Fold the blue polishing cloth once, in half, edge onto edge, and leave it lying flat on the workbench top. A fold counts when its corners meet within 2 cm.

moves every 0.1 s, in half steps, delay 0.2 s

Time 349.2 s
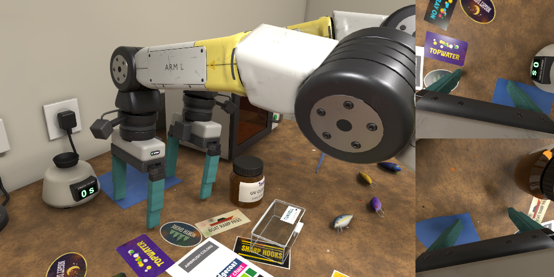C523 R492591395486598486569500428110e586512379 L469591372492599491431501572110e542517321

R504510499 L504510499
R502508499 L505510497
R504498499 L505498497
hold
hold
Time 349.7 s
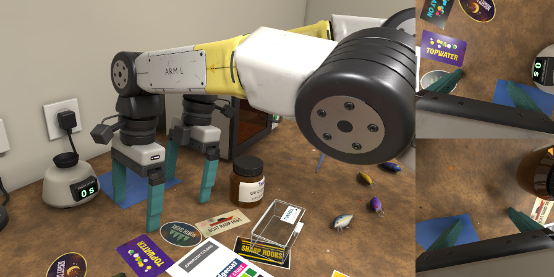C523 R492592395486598487569500428110e586512379 L468592372491599492431500572110e542517321

hold
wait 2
R502502499 L505502497
R502506499500500500460 L505506497500502500460
R504506499501500498460 L505506495500502500460
R505504497501500498460 L505504495500500500460
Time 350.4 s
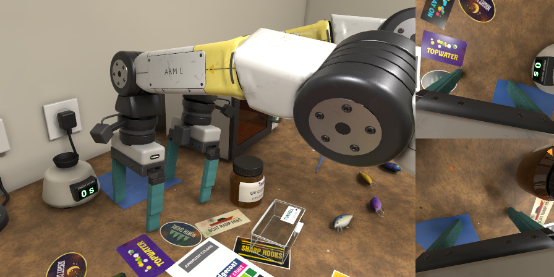C523 R492592395486598487569500428110e586513379 L468592373491599491431500572110e542518321

R505504497498500499460
R505504497498500499460 L507504498498500499460
R505504497498500499460 L507504498498500499460
R505504497499500498460 L507504496499500498460
R505504497499500498471 L505504495499500498460
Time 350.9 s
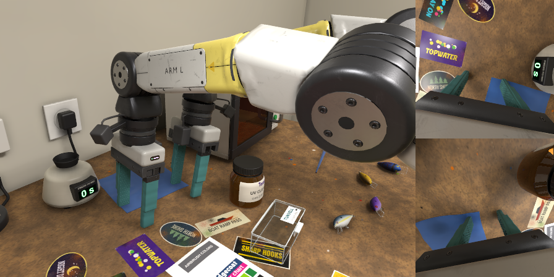C523 R491592395486598487569501428048e586513379 L468592373490599492431499572069e542516320

L505506495498500499471
hold
R507504496500500500500 L507504496
R516498488 L514498487
R525492478 L523490477
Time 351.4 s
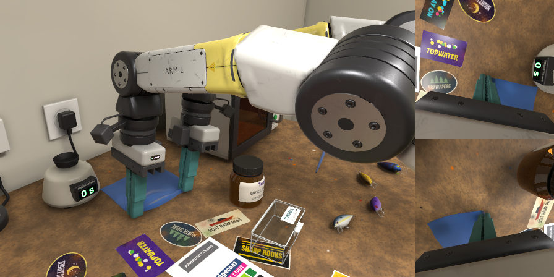C523 R491592395486598487569500428002e585513379 L469592372491599492431500572002e542516320

R532490467 L534490466
R537492462 L540494461
R526496474 L526496472
hold
hold
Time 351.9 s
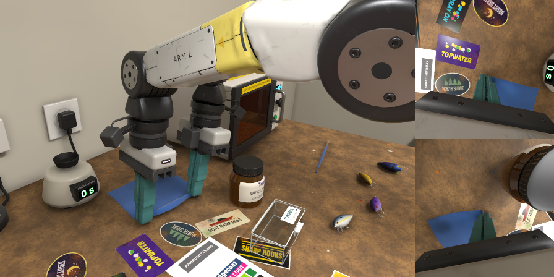C523 R498591388486598487569500428002e592500379 L476591365491599491431500572002e544500311

hold
R504498499
hold
L504496499
L504496499
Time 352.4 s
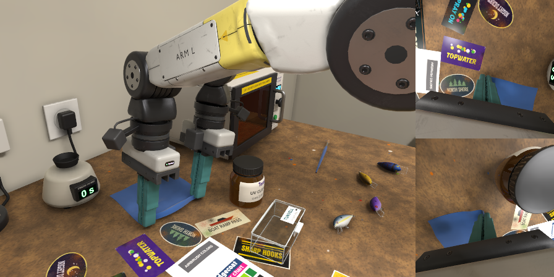C523 R499591387486598487569500428002e592500379 L476591365491599491431500572002e544500311

hold
hold
R494478509508500508500 L496480507509500506500
R482458520516500517500 L485462519517500515500
R476450529519500520500 L476452529519500520500
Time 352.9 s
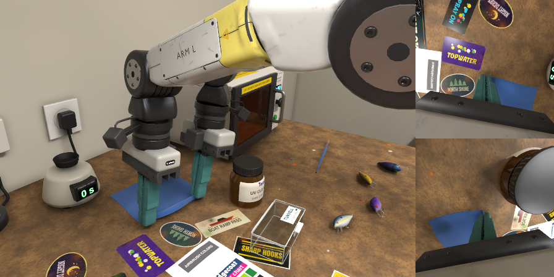C523 R498591388486598488569501428002e593498379 L476591365491599492431499572002e545498310

R466456541522500518500 L466456541521502520500
R457472551520502518500 L457472552521502520500
R452490555519502520500 L449490557519500520500
R454510556521500520500 L452510555520500518500
R460522549521500520500 L458524549521500520500
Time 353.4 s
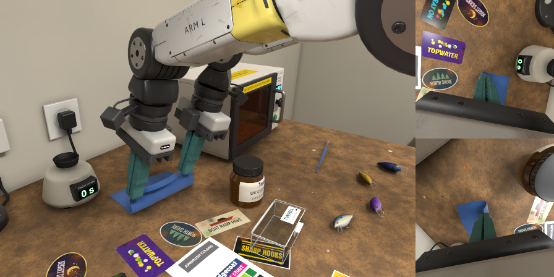C523 R490581397470595504567523430002e594494376 L467581375475596509433476571002e546494308

R469532537521500520500 L467532537521500520500
R481536524519500520500 L481534526519500520500
R493522511 L492520512513500512500
R499504502505500505500
L502498499
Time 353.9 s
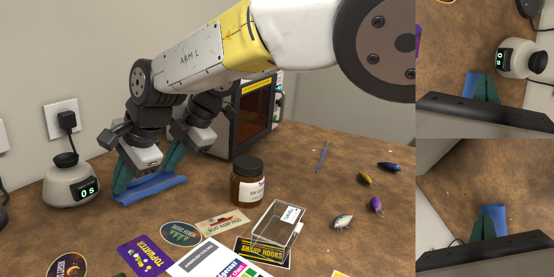C523 R479588409453586521560549437002e591496374 L456589387458587527440451563002e545498310

R504500499500500500500
hold
hold
L502500499
R502498499
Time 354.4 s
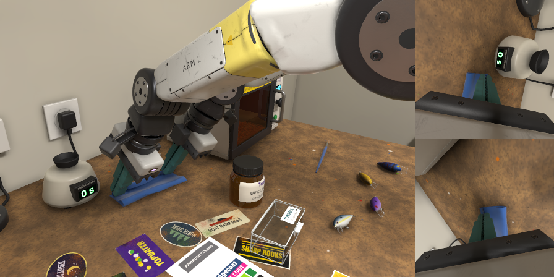C523 R479589409452585522560550437002e591496374 L456589387458586528440450563002e544498310

L504500499
hold
hold
hold
R502498499500500500514 L502498499499500502514
hold
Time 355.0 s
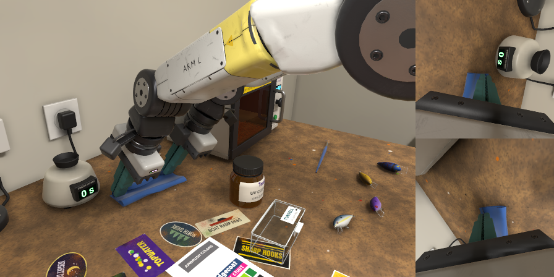C523 R479589409452585522560550437002e591496374 L456589387458586528440450563002e544498310

L502496501500500500500
hold
hold
hold
R502488499 L502490499
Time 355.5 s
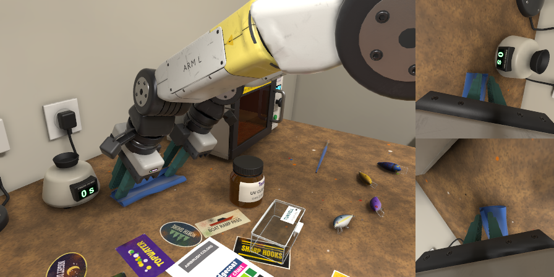C523 R479589409452585522560550437016e591496374 L456589387457586528440450563016e545498310

R502472499 L502472499
R507450498 L507450496
R516430494 L517430492
R528420487 L528420487
R541420478 L543420481
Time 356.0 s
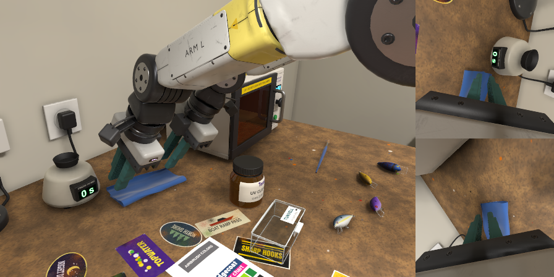C523 R480581409452585522560550437016e593493373 L457581387457586528440450563016e546495309

R539442479 L539442479
R520472489 L520472489
hold
hold
hold
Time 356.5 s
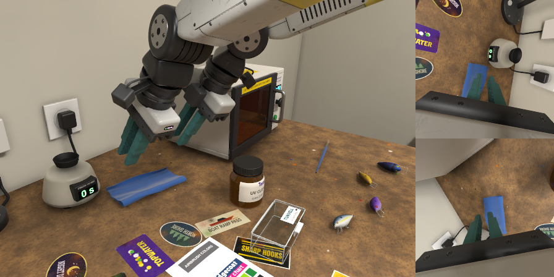C523 R487566405452585522560550437016e602481371 L464567383457586528441450563016e553482303

R504498499 L486518521503502497484
L468540543506506493500
L462560550508506492500
L465566544508506494500
L474568536507506496500
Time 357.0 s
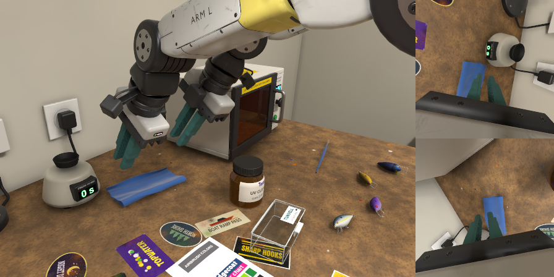C523 R487567405452585522560550437016e602481371 L459573389461587531440451563016e548490306

L482564526507504498500
L492538512
L499510502
hold
hold
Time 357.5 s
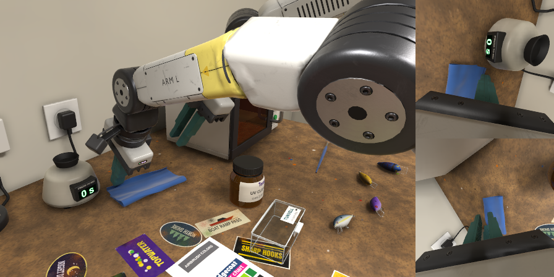C523 R487567405452585522560550437016e602481371 L453589397466587536441450563000e540510312

hold
hold
L502500501
L502504501
L502508501
L502510501
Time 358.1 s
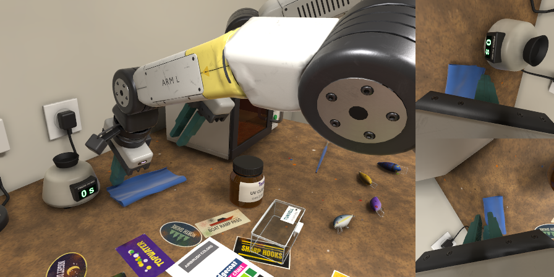C523 R487567405452585522560550437016e602481371 L453589397466586537441450563000e539511312

L502510501
L504508499
L504508499
L502508499
L502498499
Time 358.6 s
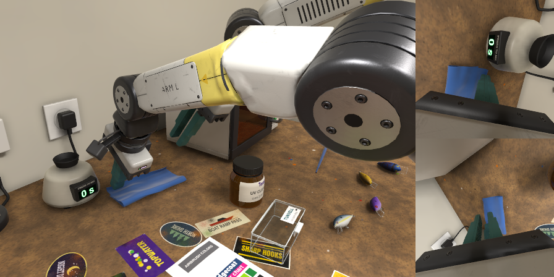C523 R487567405452585522560550437016e602481371 L453591397465586537441450563000e539512313

hold
hold
L504498499
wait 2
L505500497
L507502496
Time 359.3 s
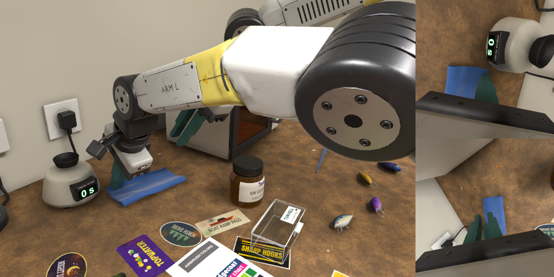C523 R487567405452585522560550437016e602481371 L453591397465586537441450563000e539512313

L508502492
L511502489
L514502487
L514500487
L510494492
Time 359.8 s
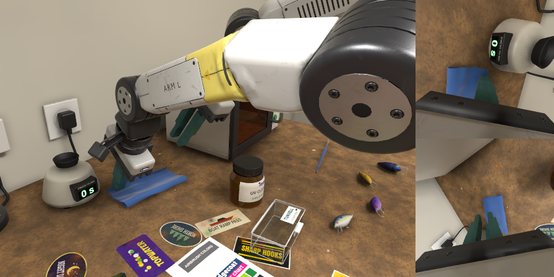C523 R487567405452585522560550437016e602481371 L454591396465586537441449563000e539510311

L507482496
L508456494
L513432491
L519420482
L528422474
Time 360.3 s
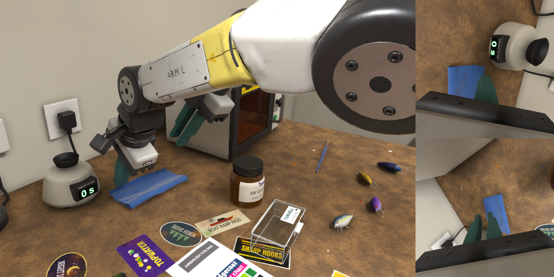C523 R487567405452585522560550437016e602481371 L456583393465586537441450563000e541502308

L529432471
L524450473
L514474485
hold
hold
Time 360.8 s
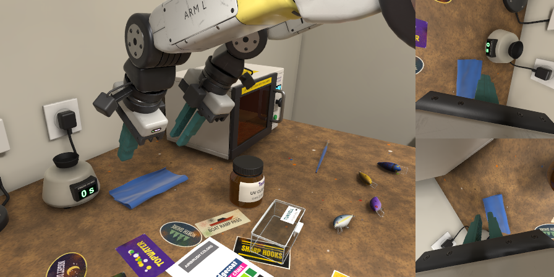C523 R487567405452585522560550437016e602481371 L462568387465586537441449563000e546489301

hold
R488526505493494494484 L499524504494494492500
R475554510489488489500 L494552507487486486500
R469578516487486486500 L491576510485484486500
R472580511487486486500 L494578509487486488500
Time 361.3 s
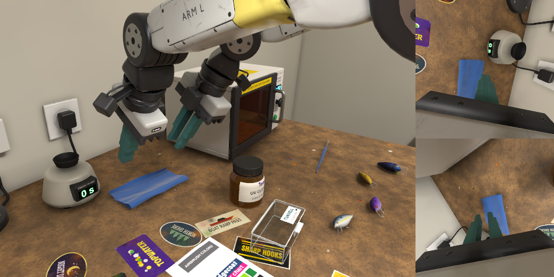C523 R485571406455587518563546438016e600484373 L462571388468589533437454562000e546491303

R482570505490490491500 L497570503490490491500
R491554504495496496500 L499554502495494495500
R498534499498498499500 L502534499
R505522497 L505520497498500499500
R515510490495500495500 L514508487495500496500
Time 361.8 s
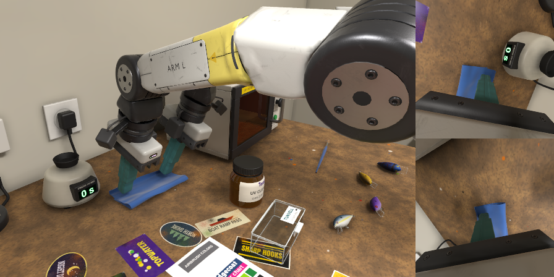C523 R479590408462592506573534440000e588509380 L460591390474594522427466559000e542510315

R527504478488500484500 L527504476492500490500
R539506463482500476500 L539504463488500484500
R550506454478500473500 L550506454481500478500
R558506447478500473500 L558506447480500474500
R558506445480500476500 L560506448480500474500
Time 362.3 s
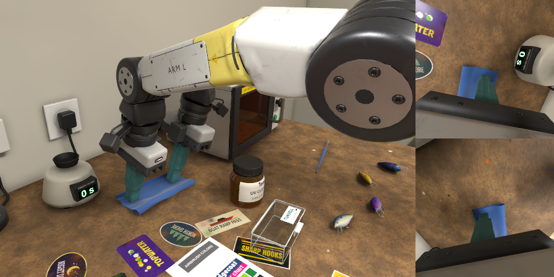C523 R485592403474596497576518438000e587511380 L466592384482597514424477561000e542508315

R553504450488500484500 L551504452482500481500
R541500464 L539500463487500486500
R524486480 L524484480491500495500
R507470498498500499524 L504468495489500503524
R494470515 L480470505487500509500
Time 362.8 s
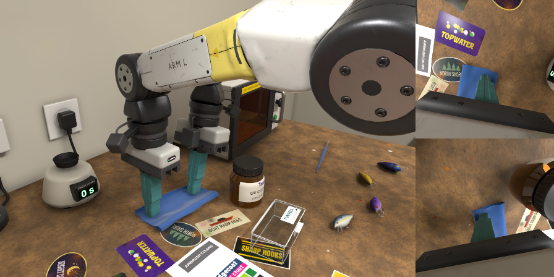C523 R497591391487598486577501436000e590505380 L478591372499600499422500563000e542505314

R489482526 L466482509487500511500
R493492517 L478492506
R501496504 L496496501
L503496497499500502500
hold
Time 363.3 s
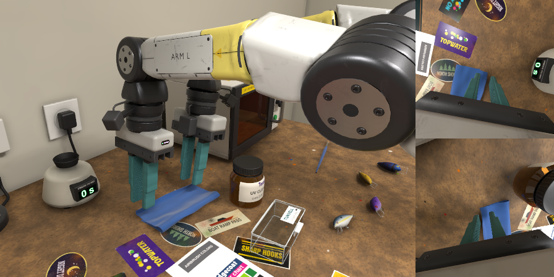C523 R495587395488598485577500437024e588509380 L472587374493599491422501563024e544514322

hold
hold
R499510504 L502510501
R498520508 L502520501
R500520506 L502520499
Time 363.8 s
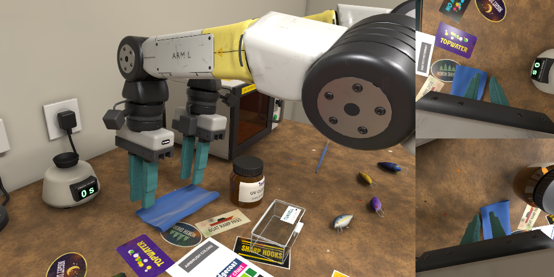C523 R494587396487598485577500437024e587510380 L472588374493599490422500563024e544515322

R501512502 L505514497
R502506499 L505512497
R505504497 L503512497
L504508499
L504504499
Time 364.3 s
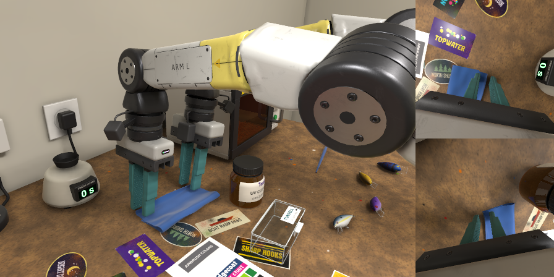C523 R494591396488598485577500437024e586513380 L472592374493599490422500563024e543516322

hold
R502498499500500500476 L505504497500500500476
hold
hold
hold
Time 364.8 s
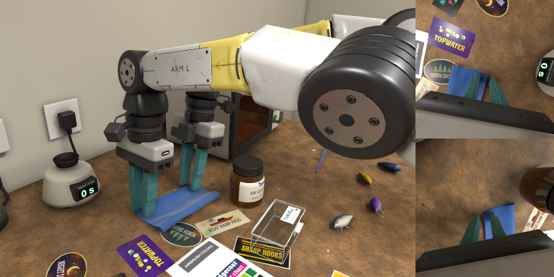C523 R494591396488598485577500437024e586513381 L472592374493599490422501563024e543517323

L502504499
hold
hold
hold
R507486496 L508484492
R511472489 L514464487
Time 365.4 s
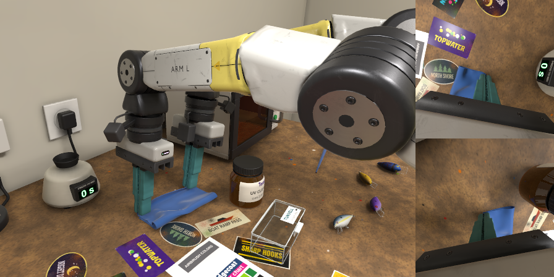C523 R494591396488598485577500437002e586513380 L472592374493599490422501563001e543517323

R519462482 L523456477
R525464478 L531460471
R528472474 L534470466
R526482474 L534482466
R517490482 L522490479
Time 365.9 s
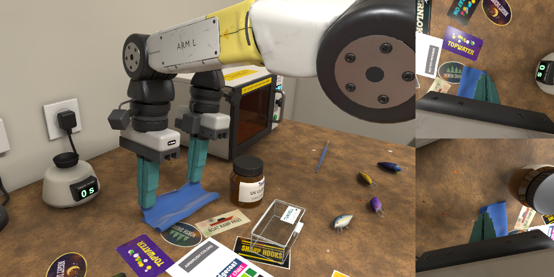C523 R498584393487598485577500437002e592501380 L477584369492599490422500563001e546499314

hold
hold
hold
hold
R502496499
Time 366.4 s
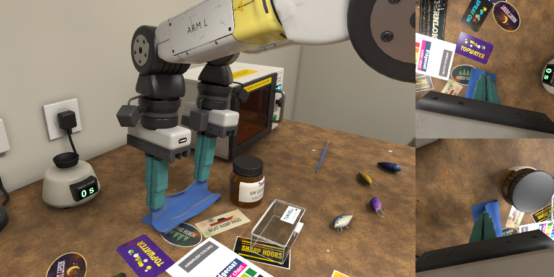C523 R500582390488598485577500437002e594498380 L480582366493599490422501563001e547495312

hold
hold
hold
R491506510 L501506504
R480512519 L498514508
R480522519 L494522509
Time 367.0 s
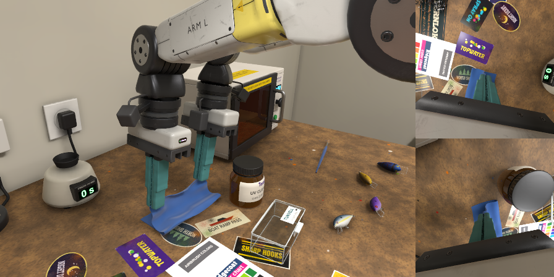C523 R500582390488598485577500437002e594498380 L480582366493599490422501563001e547495312

R488528513 L494526509
R494528509 L496526507
R496524507 L497524503
R499514504 L500514500
hold
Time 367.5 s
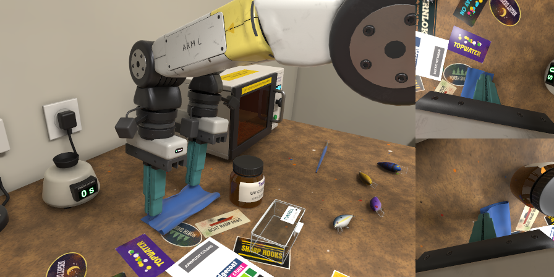C523 R495589394488598485577500437002e588509380 L478589368493599490422501563001e545502315

R502498499 L502498499
hold
hold
hold
R504498499500500500516 L502498499500500500516
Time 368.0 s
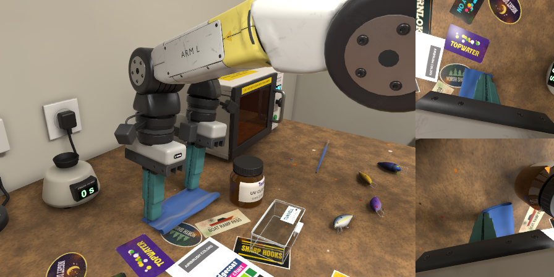C523 R495590395488598485577500437002e588510380 L478591368493599490422500563001e545502315

hold
hold
hold
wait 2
R500496500 L499494502
R496492507 L490484506
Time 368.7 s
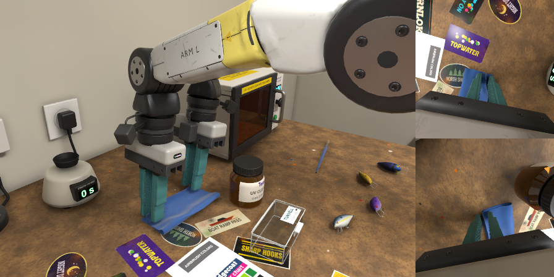C523 R495590395488598485577500437018e588510380 L478591368493599490422501563017e545502315

R493494511 L485486510
R491500512 L484498514
R494508509 L486512515
R494512507 L489518509
R497498503 L495504505
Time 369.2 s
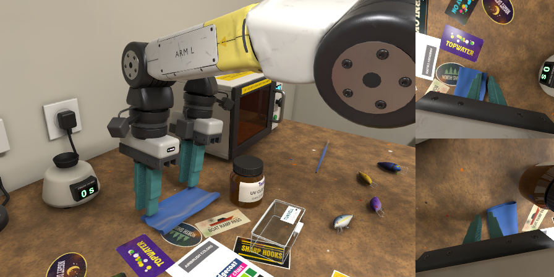C523 R492590397488598485577500437018e584517379 L474589371493599490422501563017e544510319

R502474501 L498474501
R510446494 L508446494
R520424487 L518424486
R532412475 L529412477
R542412468 L539412469
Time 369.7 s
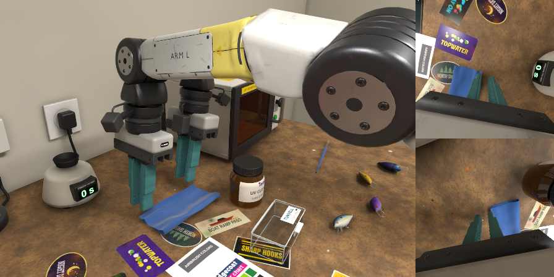C523 R492583398488598485577500437018e585513378 L473583372493599490422501563017e545507319

R537432471 L537434471
R521468485 L519468484
hold
hold
hold
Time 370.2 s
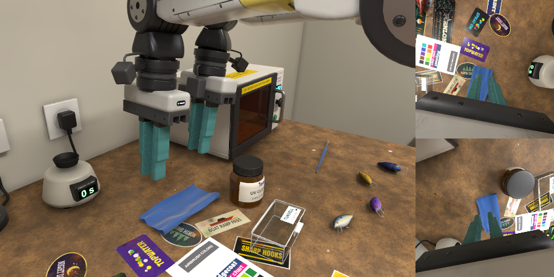C523 R499567392488598485577500437018e592498378 L479567366493599490422500563017e549493313

hold
hold
hold
hold
hold
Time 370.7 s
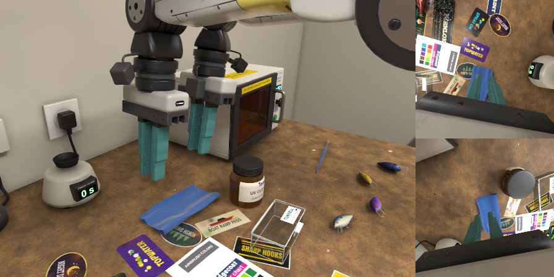C523 R499567392488598485577500437018e592498378 L479567366493599490422501563017e549493313

hold
hold
hold
hold
hold
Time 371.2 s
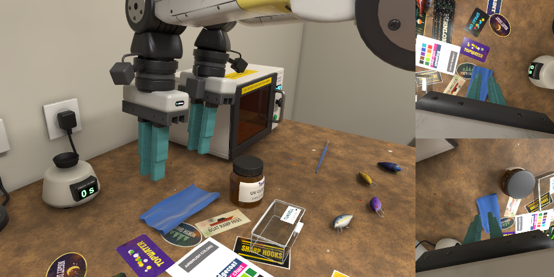C523 R499567392488598485577500437018e592498378 L479567366493599490422501563017e549493313

done
